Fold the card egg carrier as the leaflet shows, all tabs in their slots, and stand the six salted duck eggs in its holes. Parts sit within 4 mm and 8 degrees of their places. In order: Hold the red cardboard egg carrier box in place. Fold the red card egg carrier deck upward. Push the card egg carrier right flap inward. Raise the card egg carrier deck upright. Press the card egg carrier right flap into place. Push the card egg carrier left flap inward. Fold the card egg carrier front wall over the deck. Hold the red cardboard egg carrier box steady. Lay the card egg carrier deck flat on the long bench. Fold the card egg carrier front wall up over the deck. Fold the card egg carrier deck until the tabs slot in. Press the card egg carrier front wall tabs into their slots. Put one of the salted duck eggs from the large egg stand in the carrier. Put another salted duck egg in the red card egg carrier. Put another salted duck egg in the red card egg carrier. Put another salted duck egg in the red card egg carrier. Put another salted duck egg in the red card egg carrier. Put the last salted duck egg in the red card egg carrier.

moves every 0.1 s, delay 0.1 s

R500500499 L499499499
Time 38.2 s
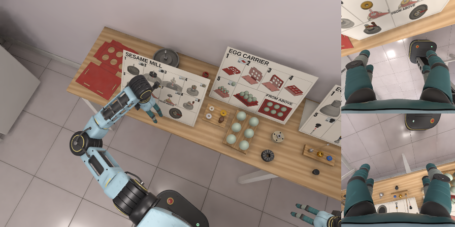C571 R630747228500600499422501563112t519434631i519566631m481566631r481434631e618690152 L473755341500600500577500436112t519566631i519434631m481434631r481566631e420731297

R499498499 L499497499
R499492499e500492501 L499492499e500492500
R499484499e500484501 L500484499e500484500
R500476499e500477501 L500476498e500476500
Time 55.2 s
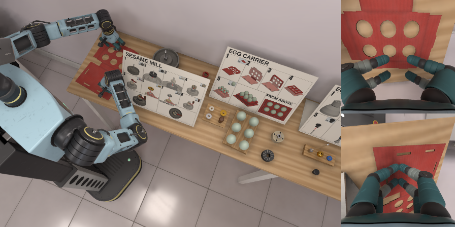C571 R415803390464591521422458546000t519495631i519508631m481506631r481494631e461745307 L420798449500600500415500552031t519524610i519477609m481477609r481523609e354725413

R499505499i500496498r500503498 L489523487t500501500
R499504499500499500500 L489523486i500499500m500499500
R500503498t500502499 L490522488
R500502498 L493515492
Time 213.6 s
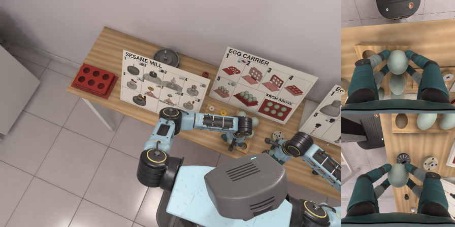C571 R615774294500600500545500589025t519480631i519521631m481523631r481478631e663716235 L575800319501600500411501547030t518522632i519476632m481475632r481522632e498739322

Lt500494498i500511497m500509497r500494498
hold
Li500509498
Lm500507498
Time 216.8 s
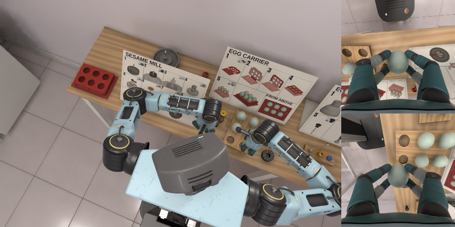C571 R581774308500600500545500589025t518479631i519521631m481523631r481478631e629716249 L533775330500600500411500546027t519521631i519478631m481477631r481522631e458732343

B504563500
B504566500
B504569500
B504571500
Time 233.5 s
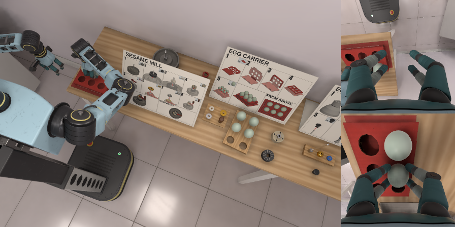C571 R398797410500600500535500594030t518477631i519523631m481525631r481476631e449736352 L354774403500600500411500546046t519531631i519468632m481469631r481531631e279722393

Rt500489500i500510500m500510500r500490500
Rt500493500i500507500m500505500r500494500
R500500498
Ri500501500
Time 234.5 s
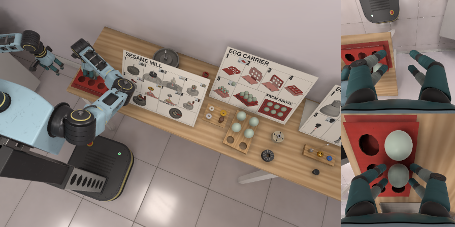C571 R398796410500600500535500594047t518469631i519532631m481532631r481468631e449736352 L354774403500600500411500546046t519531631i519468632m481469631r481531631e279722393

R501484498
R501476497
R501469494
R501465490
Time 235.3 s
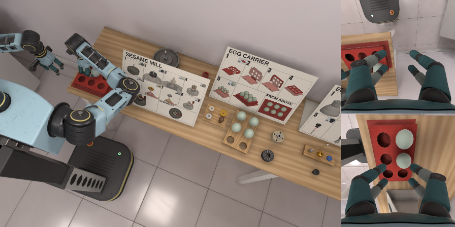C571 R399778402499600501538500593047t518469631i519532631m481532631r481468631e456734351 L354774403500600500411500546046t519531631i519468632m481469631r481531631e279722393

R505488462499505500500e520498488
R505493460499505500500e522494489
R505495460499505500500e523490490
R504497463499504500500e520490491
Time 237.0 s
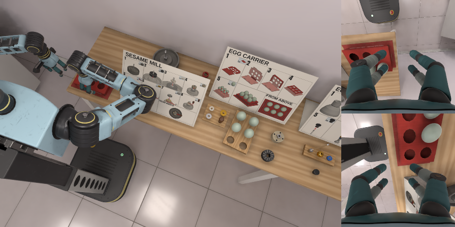C571 R407775379499600500545500589047t518469631i519532631m481532631r481468631e473731342 L360774401500600500411500546046t519531631i519468632m481469631r481531631e284722391

B498463500
B498458501
B497453501
B497449501
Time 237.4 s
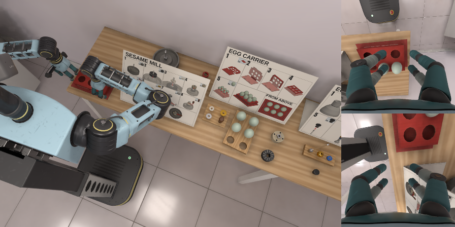C571 R425775371499600500545500589047t518469631i519532631m481532631r481468631e492731334 L378774394500600500411500546046t519531631i519468632m481469631r481531631e303722382

R501499497500500500500 B496445501
B496441501
B496437502
B496434502
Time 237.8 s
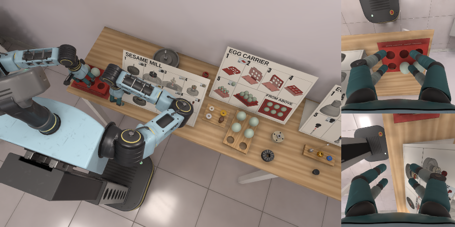C571 R448774361500600500544500590047t518469631i519532631m481532631r481468631e515731325 L401774384500600500411500546046t519531631i519468632m481469631r481531631e326722372

R502500499 B496432501
B496431501
R501500499 B496429501
B495428502
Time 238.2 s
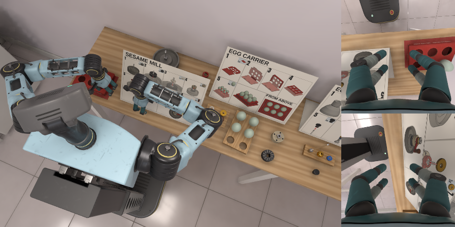C571 R476775350499600500544500590047t518469631i519532631m481532631r481468631e543731314 L429774372500600500411500545046t519531631i519468632m481469631r481531631e353722361

B495428502
B495428501
B496429501
B496430501
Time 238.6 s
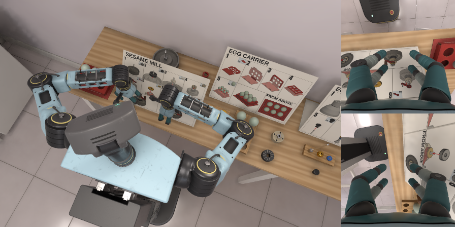C571 R501775340499600500544500590047t518469631i519532631m481532631r481468631e564731306 L454774362500600500411500545046t519531631i519468632m481469631r481531631e375722352

B496432502
B496434502
B496437501
B496441501
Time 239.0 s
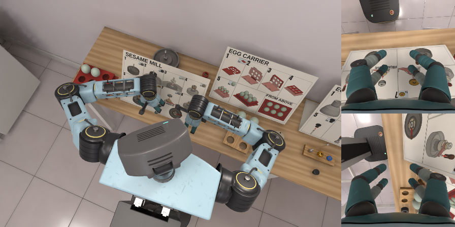C571 R532775328499600500543500590047t518469631i519532631m481532631r481468631e598731293 L484774350500600500410500545046t519531631i519468632m481469631r481531631e408722338

B496445501
B497448501
B497452501
B497458501
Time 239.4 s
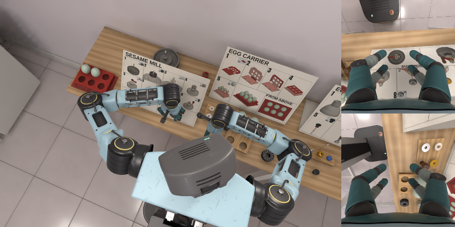C571 R553775320499600500543500590047t518469631i519532631m481532631r481468631e619731285 L505774341500600500410500544046t519531631i519468632m481469631r481531631e429722329

B497463501
B498468501
B499474500
B499480500
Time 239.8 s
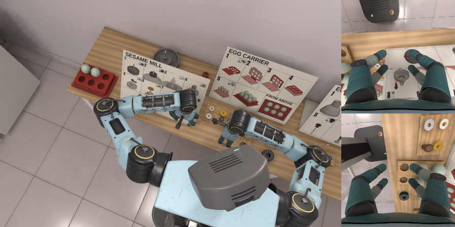C571 R566775315499600500543500590047t518469631i519532631m481532631r481468631e632731280 L518774336500600500410500544046t519531631i519468632m481469631r481531631e442722324

B499486500
B499492500
hold
hold
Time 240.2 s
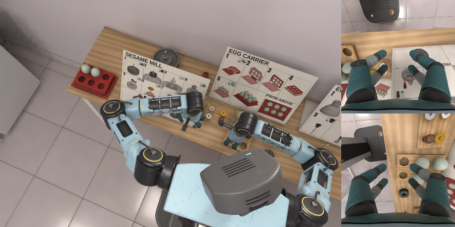C571 R570775313499600500543500590047t518469631i519532631m481532631r481468631e636731278 L522774335500600500410500544046t519531631i519468632m481469631r481531631e446722322

hold
hold
hold
hold
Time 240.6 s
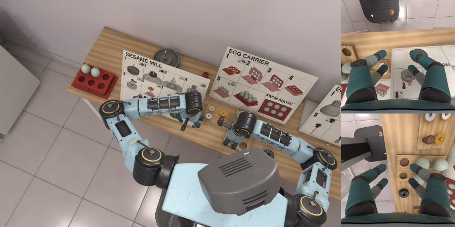C571 R569775314499600500543500590047t518469631i519532631m481532631r481468631e636731278 L521774335500600500410500544046t519531631i519468632m481469631r481531631e446722322

hold
hold
R503499500 L502500499
R508499502 L504500498
R517500505 L508499497
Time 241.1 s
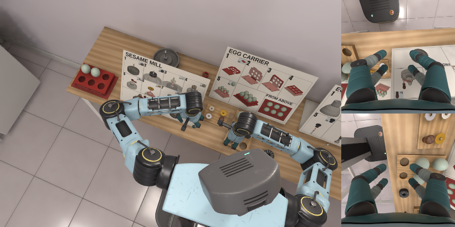C571 R569775314499600500543500590047t518469631i519532631m481532631r481468631e636731278 L522774335500600500410500544046t519531631i519468632m481469631r481531631e446722322

R524501508 L512499495
R531502511 L516498494500501500500
R535503512500501500500 L518499494
R538506513 L519499493
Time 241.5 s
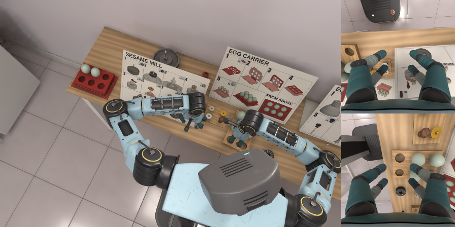C571 R578775317499600500543501590047t518469631i519532631m481532631r481468631e642729274 L526774334500600500410500545046t519531631i519468632m481469631r481531631e451724324

R538509513 L519500493500501500500
R536515512500501500500 L519499493
R532521512 L520499494
R526528510501501499500 L520499494
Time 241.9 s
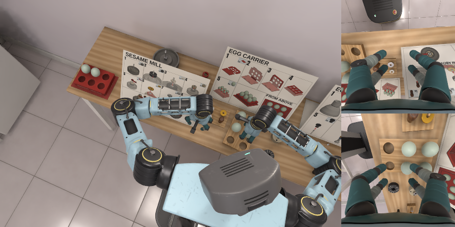C571 R591779322499600499544501590047t518469631i519532631m481532631r481468631e647727269 L533774332500600500411500545046t519531631i519468632m481469631r481531631e458727327

R518533508501501499500 L520500493500501500500
R511535504 L518500493
R506533501 L517499494
R502529499 L515499495
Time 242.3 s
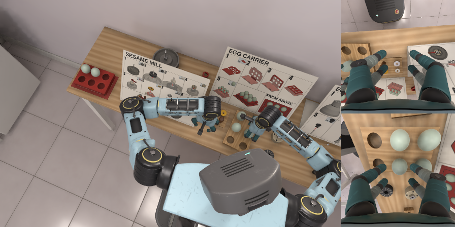C571 R598791325499600499545501589047t518469631i519532631m481532631r481468631e646730267 L540774330499600500411500546046t519531631i519468632m481469631r481531631e465729328

R500524499 L512499496501500499500
R498518498 L508500497
R499512498 L505500497
hold
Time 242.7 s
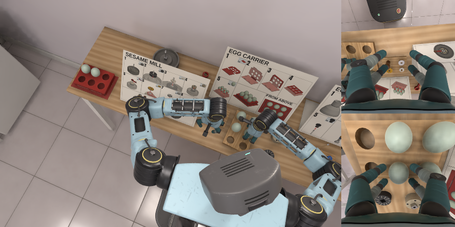C571 R598799325500600500545501589047t518469631i519532631m481532631r481468631e645732266 L544774329500600500411500546046t519531631i519468632m481469631r481531631e469729329

hold
hold
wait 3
R498500500
L499499500
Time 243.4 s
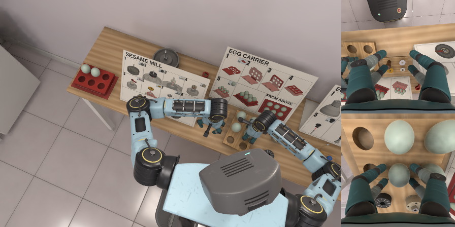C571 R598800325499600500545500589047t518469631i519532631m481532631r481468631e645733266 L545774328500600500411500546046t519531631i519468632m481469631r481531631e469729329

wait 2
R500499499 L499500499
hold
Rt500505500i500495500m500495500r500505500
R500499501
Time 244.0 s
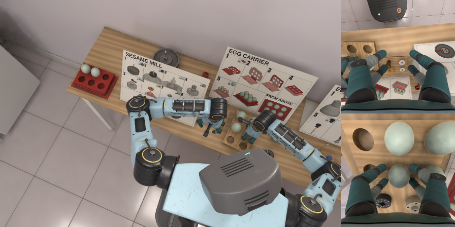C571 R598800325500600500545500589047t518469631i519532631m481532631r481468631e645733266 L544774329500600500411500546046t519531631i519468632m481469631r481531631e469729329

R500499502t500505500i500495500m500495500r500505500
Rt500505500i500495500m500495500r500505500
R500499500t500505500i500495500m500495500r500505500
Rt500505500i500495500m500495500r500505500
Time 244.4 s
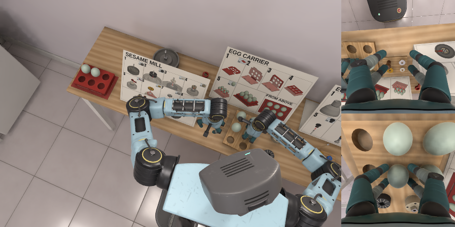C571 R598800326500600500545500589034t518476631i519526631m481526631r481474631e644733266 L544774329500600500411500546046t519531631i519468632m481469631r481531631e469729329

Rt500505500i500495500m500495500r500499500
Rt501500500i500495500m500500499r500499500
Rt500499500i500495500
Rt500504499i500496499m500494499r500506499
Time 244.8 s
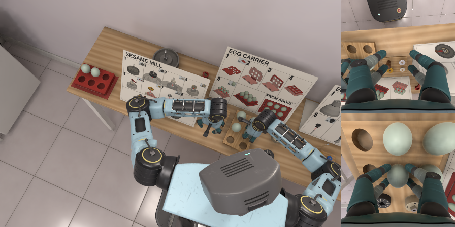C571 R598800326500600500545500589027t519478631i519522631m481524632r481474631e644733266 L544774329500600500411500546046t519531631i519468632m481469631r481531631e469729329

Rt500507498i500494498m500491498r500509498
hold
hold
R500496500i500494498m500492498e501496503 Lt500502500i500499500m500499500r500501500
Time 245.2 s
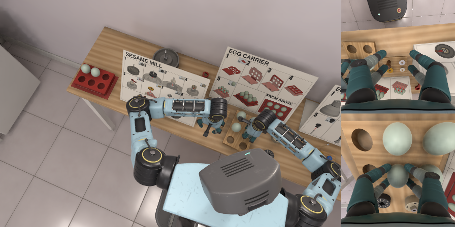C571 R598800326500600500545500589025t519479631i519520631m481523631r481476631e644733266 L544774329500600500411500546046t519531631i519468632m481469631r481531631e469729329

R500492500i500493498
R500486500m500491498
R499480498t499505499r500508498 Lr500501500
R500473495
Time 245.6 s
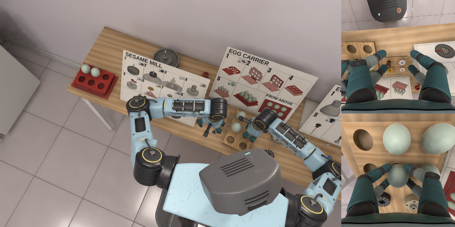C571 R598797326500600500545500589025t519479631i519520631m481523631r481476631e646731267 L544774329500600500411500546049t519533631i519468631m481468631r481532631e469729329

R503467491t499506498i500492497m500490497r500509498
R507467484i500491497m500489497r500510498 L504500499
R510469478 L509500500
R513475471 L520499501
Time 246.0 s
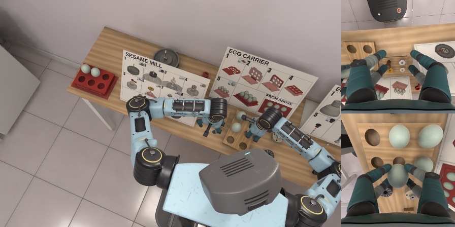C571 R599786322499600501545500589024t519480631i519520631m481523631r481477631e650727263 L545774329500600500411500546049t519533631i519468631m481468631r481532631e470730329

R515479468 L530499502
R515484466 L540499504
R515487467 L547500505
R515490466 L549503506
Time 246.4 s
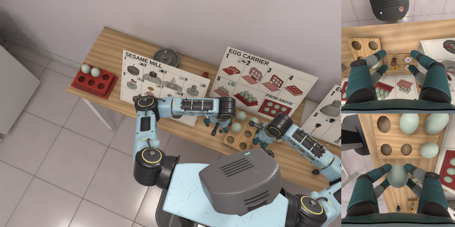C571 R605779312499600501545499589024t519480631i519520631m481523631r481477631e657722253 L556774330500600500411500546049t519533631i519468631m481468631r481532631e483730330

R515492466 L548508506
R513493467 L546513506
R511494470 L543518505
R508496477 L536527503
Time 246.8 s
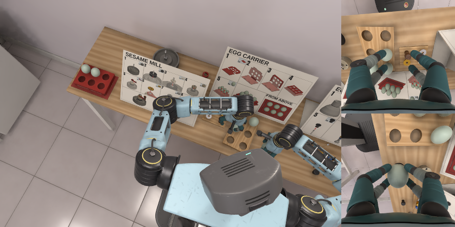C571 R610776302499600501545500589024t519480631i519520631m481523631r481477631e660717244 L572776332499600500411499546049t519533631i519468631m481468631r481532631e496729329

R505497485 L528535502
L517540500
R499498497 L508540500
L501536500
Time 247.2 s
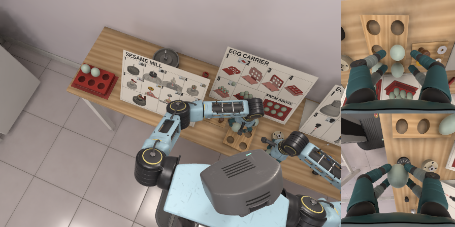C571 R612775295499600500545500589024t519480631i519520631m481523631r481477631e662713238 L583789333499600500411499546049t519533631i519468631m481468631r481532631e508731324

L498530500
L497521500
L498512500
L499506500
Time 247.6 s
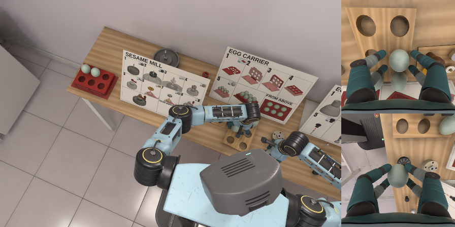C571 R612775295499600500545500589024t519480631i519520631m481523631r481477631e662713238 L584799333500600500411500546049t519533631i519468631m481468631r481532631e508734322

hold
L499500499
hold
hold
hold
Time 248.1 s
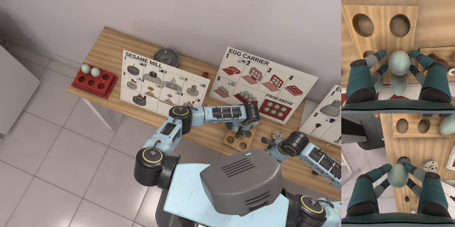C571 R612775295499600500545500589024t519480631i519520631m481523631r481477631e662713238 L584800333500600500411500546049t519533631i519468631m481468631r481532631e508734321

L497498500t500495500i500506500m500505500r500495500
L496496501
Lt500495500m500505500
Lt500495500i500506500m500505500r500495500
Lt500495500i500506500m500505500r500495500
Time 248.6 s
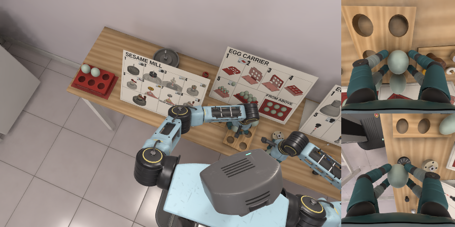C571 R612775295499600500545500589024t519480631i519520631m481523631r481477631e662713238 L583800334500600500411500546037t519527631i519474632m481473631r481527631e508734322

Lt500495500i500506500m500505500r500495500
Lt500495500i500506500m500505500r500495500
Lt500495500i500501499m500501500r500495500
Lt500499500i500503499m500502500r500498500
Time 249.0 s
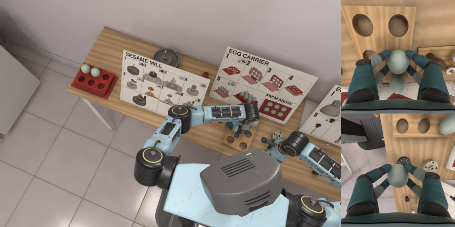C571 R612775295499600500545500589024t519480631i519520631m481523631r481477631e662713238 L583800334500600500411500546028t519522632i519478632m481476631r481523631e508734322

Rt500505499m500488496 Lt500496498i500509497m500508498r500494498
Lt500494497i500514496m500512496r500490497
Li500513496
Li500511497
hold
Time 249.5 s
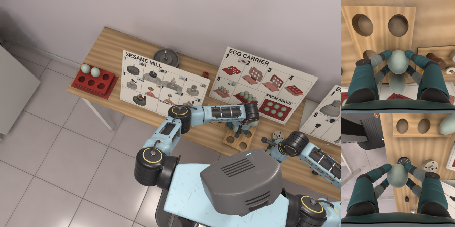C571 R612775295499600500545500589024t519479631i519520631m481522631r481476631e662713238 L583800334500600500411500546025t519521630i519479631m481478631r481522631e508734322

hold
hold
L498499500
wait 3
L498496499
L498492499
L498485499
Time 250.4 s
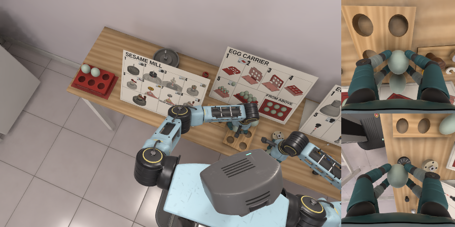C571 R612775295499600500545500589024t519479631i519520631m481522631r481476631e662713238 L583799334500600500411500546025t519521630i519480631m481478631r481522631e507734322

L498478499
L496470496
L493464492e492489511
L485463487
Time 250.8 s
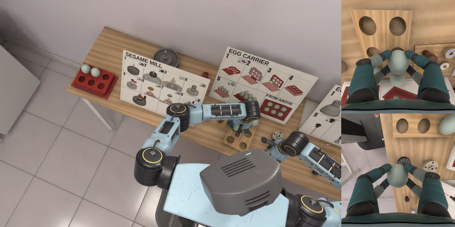C571 R612775295499600500545500589024t519479631i519520631m481522631r481476631e662713238 L582791333500600500411500546025t519521630i519480631m481478631r481522631e505732325

L478467483
L473473479
Ri501492498m501489497r501510497 L471479476
L469484473
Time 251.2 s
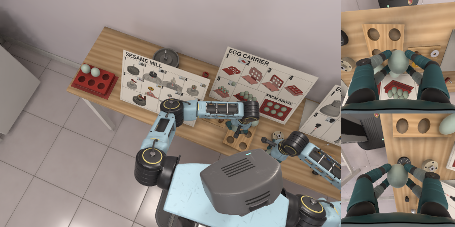C571 R612775295499600500545500589024t519479631i519520631m481522631r481476631e662713238 L576781328501600501411500546025t519521630i519480631m481478631r481522631e499731328

L468487473
L473491478
L481495485t499495499m500509498r500490497
L490497492
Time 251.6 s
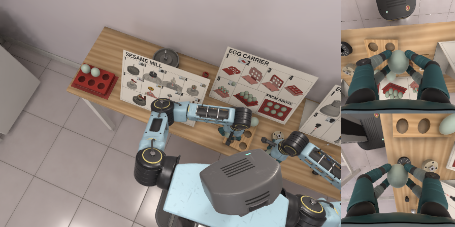C571 R612775295499600500545500589024t519479631i519520631m481522631r481476631e662713238 L565776319501600501411500546025t519521630i519480631m481478631r481522631e490732328

L495499496
hold
hold
hold
B500501500
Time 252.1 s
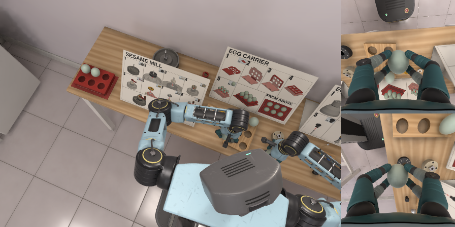C571 R612775295499600500545500589024t519479631i519520631m481522631r481476631e662713238 L564775318500600500411500546025t519521630i519480631m481478631r481522631e489733328

Ri501492498m501489497r501510497 B500506500
Ri501492498m501489497r501510497 B501512500
Ri501492498m501489497r501510497 B502518500
Ri501492498m501489497r501510497 B502524500
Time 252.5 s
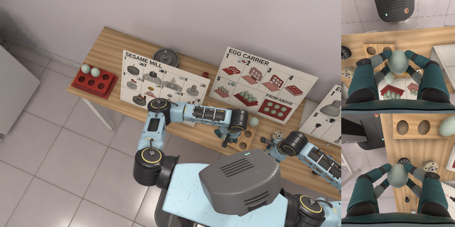C571 R610775296499600500545500589024t519479631i519520631m481522631r481476631e658713240 L561775319500600500411500546025t519521630i519480631m481478631r481522631e484733330

Ri501492498m501489497r501510497 B502531500
Ri501492498m501489497r501510497 B503537500
Ri501492497m501489496r501510497 B503542500
Ri501492497m501489496r501510497 B503547500
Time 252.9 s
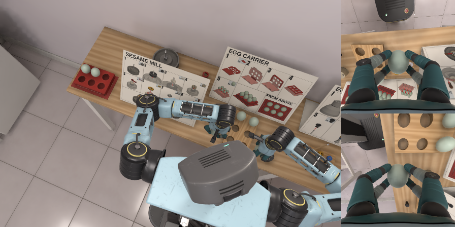C571 R596775302499600500545500589024t519479631i519520631m481522631r481476631e643713246 L548775324500600500411500546025t519521630i519480631m481478631r481522631e470733336

Ri501492497m501489496r501510497 B504551500
Ri501492498m501489497r501510497 B505556500
Ri501493498m501489497r501510497 B505560500
Ri501493498m501489497r501510497 B505563500
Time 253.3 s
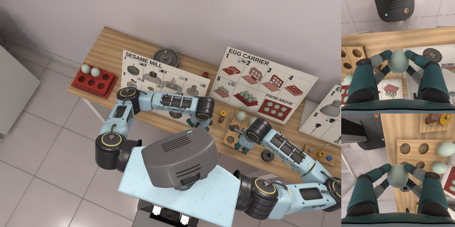C571 R578775309499600500545500589024t519479631i519520631m481522630r481476631e627713252 L529775332500600500411500546025t519521630i519480631m481478631r481522631e454733342

Ri501492498m501489497r501510497 B505566500
Ri502492498m501489497r501510497 B505569500
Ri502492498m501489497r501510497 B505571500
Ri502492498m501489497r502510498 B505572501
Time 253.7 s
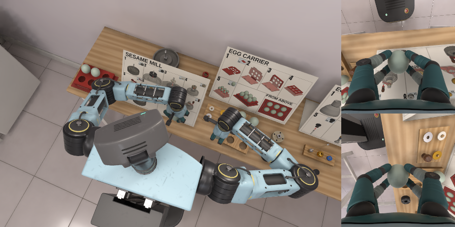C571 R548775321499600500545500589024t519479631i519520631m481522631r481476631e594713266 L499775344500600500411500546025t519521630i519480631m481478631r481522631e421733356

Ri502492497m501489496r502510497 B505573501
Ri502492497m501489496r502510497 B506573500
Ri502492498m501489497r502510497 B506573500
Rt499506499i502493498m501489497r502510497 B505573500
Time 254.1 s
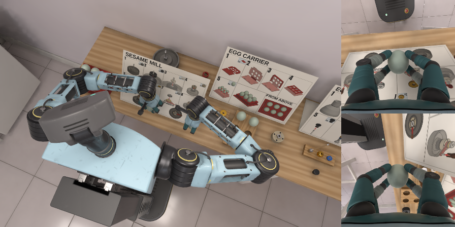C571 R521775332499600500545500589024t519479631i519520631m481522630r481476631e572713275 L473775354500600500411500546025t519521630i519480631m481478631r481522631e398733365

Ri502493498m501489497r502510497 B505571500
Ri502492498m501489497r502510497 B505569500
Ri502492497m501489496r502510497 B505567500
Ri502492497m501489496r502510497 B505564500
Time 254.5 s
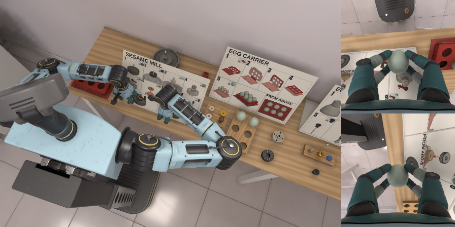C571 R492775343500600500545500589024t519479631i519520631m481522630r481477631e543713286 L444775366500600500411500546025t519521630i519480631m481478631r481522631e370733376

Ri502492497m501489496r502510497 B505560500
Ri502492498m501489497r502510497 B505556500
Ri502492498m501489497r502510497 B504552500
Ri502492498m501489497r502510497 B503547500
